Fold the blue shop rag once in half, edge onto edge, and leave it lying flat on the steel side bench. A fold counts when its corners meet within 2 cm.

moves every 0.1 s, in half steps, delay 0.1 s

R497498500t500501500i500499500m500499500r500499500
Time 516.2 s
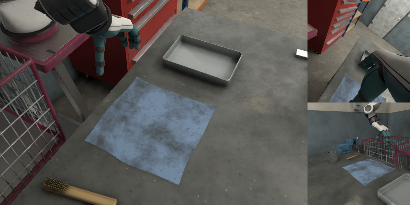C549 R475605377500600500546500589096t515488623i521606624m504606625r487607622e419490403

R502498486t500512501i500488501m500488500r500488500
R507500467t500512501i500486501
R515506439t500514500i500487500m500488500r500489500
R522516416t500513500i500488500m500488500r500488500
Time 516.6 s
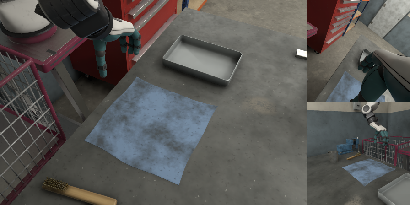C549 R477606373500600500546500589080t515499624i521593625m504595625r488595622e420491401

R525526400t500513500i500488500m500488500r500488500
R525534400t500507500i500495500m500489500r500489500
R524540404t500504500i500496500m500495500r500495500
R523546407t500502500m500500499r500497500
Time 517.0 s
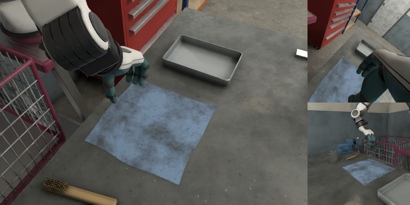C549 R483612353500600500546500589054t515513624i521581625m504581625r488581622e426500387

R521552417t500509499i500494499m500499499r500499500
R518556429499498498500t500502500i500498500m500498500
R514554443t500507500i500496500m500496500
R509542460499500498500t500496501i500503501m500500501
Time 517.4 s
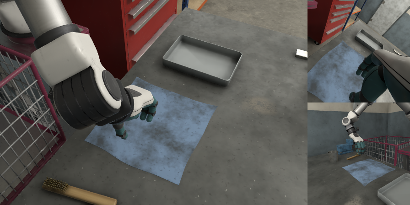C549 R488625336500600501545500589045t515518624i521576625m504579625r488580622e433517371

R504526476i500503500
R501510489m500501500
R498500497
hold
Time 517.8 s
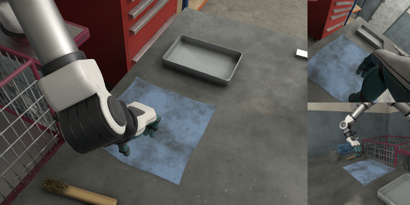C549 R489628333500600500546500589050t515514625i521579625m504579625r488580622e434520368

hold
R498498501
hold
R497496502
R496494501
hold
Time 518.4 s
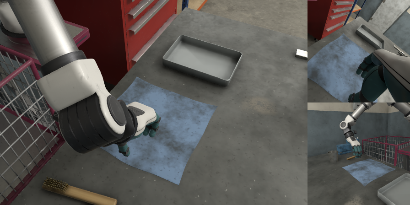C549 R488628333500600500546500589050t515514625i521579625m504579625r488580622e434520368

hold
hold
R498506497
R498518494
R497536492
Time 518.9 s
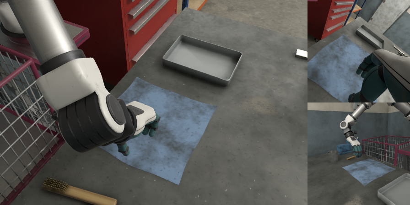C549 R488628333500600500546500589050t515514625i521579625m504579625r488580622e434520368

R497548492
R498548494
R498540497500500500500
R497524500
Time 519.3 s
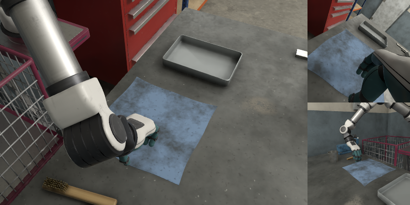C549 R488638331500600500546500589050t515514625i521579625m504579625r488580622e435526364

R497512500
R497506500
R497504500
R499504498
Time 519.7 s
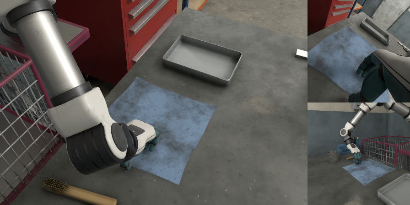C549 R488642331500600500546500589050t515514625i521579625m504579625r488580622e436528363

R499504498
R498504501
R498504501
hold
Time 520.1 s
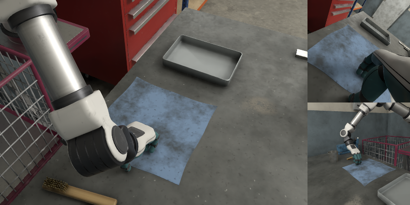C549 R488643331500600500546500589050t515514625i521579625m504579625r488580622e436529362

R497504500
Rm500501501
Rt500501499
Rt500502500i500499501m500500501r500499500
Rt500505500i500495501m500496501r500495500
R497502500t500505500i500495500m500496500
Rt500505500i500494500m500495500r500495500
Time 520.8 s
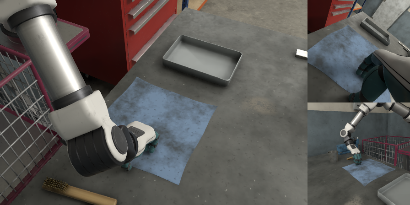C549 R488643332500600501546499589044t515518625i521576626m504576625r488576622e436529362

Rt500504500i500493500m500495500r500495500
Rt500504500i500494500m500495500r500495500
Rt500504500i500493500m500495500r500495500
Rt500505500i500493500m500495500r500495500
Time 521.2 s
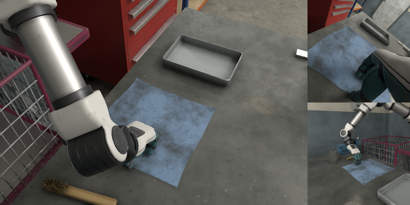C549 R488643332500600501546499589035t515521625i521571626m504571625r488571622e436529362

Rt500505500i500493500m500495500r500495500
Rt500505500i500493500m500495500r500494500
R496502498t500505500i500493500m500495500r500494500
Rt500506500i500493500m500495500r500494500
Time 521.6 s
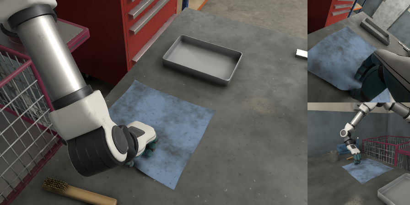C549 R488643332500600501546499589023t515526625i521563626m504564625r488564622e436529362

Rt500506500i500493500m500495500r500494500
Rt500506500i500493500m500495500r500494500
Rt500506500i500493500m500495500r500494500
Rt500506500i500493499m500495500r500494500
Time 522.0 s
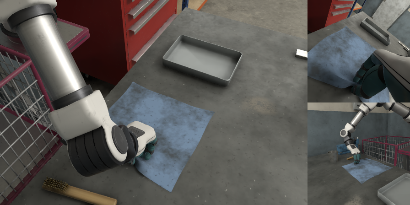C549 R488643331500600501546500589008t515533625i521554626m504558625r488556622e436529362

Rt500506500i500494499m500495500r500494500
Rt500506500m500495500r500494499
Rt500504500m500494500
Rt500502498i500498499m500494499
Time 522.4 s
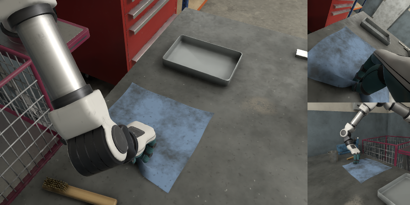C549 R488643331500600500546500589001t515537626i521552626m504553626r487549622e436529362

Rt500507498i500497499m500498499r500499500
Rt501520493i499490496m500496497
Rt503532488i498483493m501493496
Rt504538482i497479490m501490494
hold
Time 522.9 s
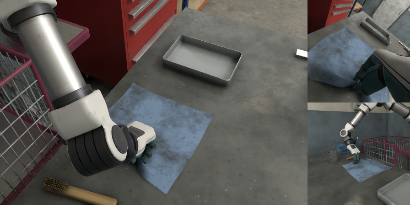C549 R488643331500600500546500589000t515537625i521552626m504552626r487547621e436529362

hold
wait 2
R498496501492500503500
R500496503486502508500
R502492506477502513500
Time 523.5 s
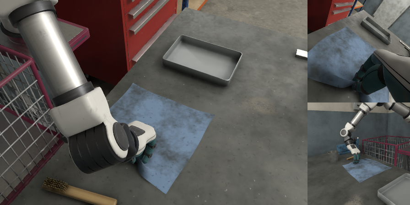C549 R488642331498600497546504589000t516538625i522551626m504553626r487547621e437528363

R502486509471502515500
R503482510465500517500
R503484508467500519500
R503488508465500517500
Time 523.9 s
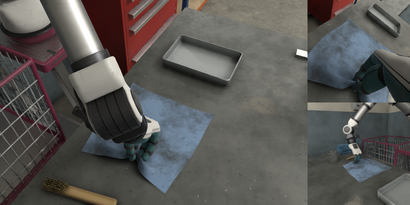C549 R489640332487596477545526585000t516538625i522551626m504553626r487547621e442520372

R502490506465498517500
R502490509465496517500
R503492510467496519500
R500494510467496519500
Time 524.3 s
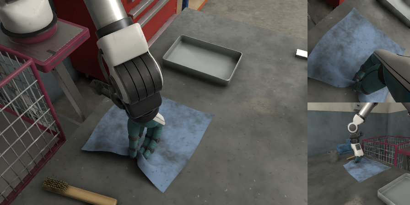C549 R489639333477586455539551576000t516538625i522551626m504553626r487547621e450514385

R503494510465496517500
R503494510465494517500
R504496512465492517500
R504496512465492517500
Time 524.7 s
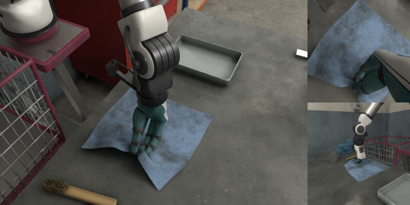C549 R490637334469569435529572563000t516538625i522551626m504553626r487547621e460512399

R506494513466490515500
R508494517467488513500
R508494519467486513500
R512494524466484512500
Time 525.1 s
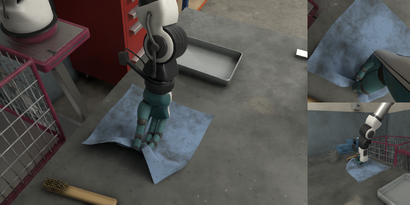C549 R491636336469549419518587546000t517538625i522551626m504553626r487547621e471515416

R517494530468480511500
R522494544479482506500
R526496556490484503500
R526496558496488501500
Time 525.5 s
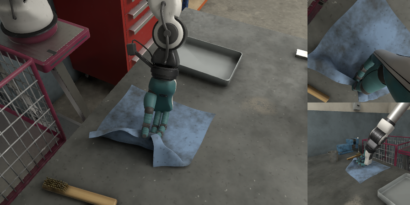C549 R496635343478532408508595531000t517538625i522551626m504553626r487547621e481521437

R525498554498490501500
R520498541
R515498532
R507498515
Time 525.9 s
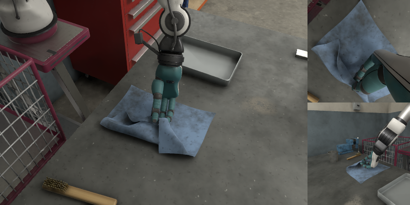C549 R501635353483530406506595530000t517538625i522551626m504553626r487547621e481521448

hold
hold
R497496500502498499500
hold
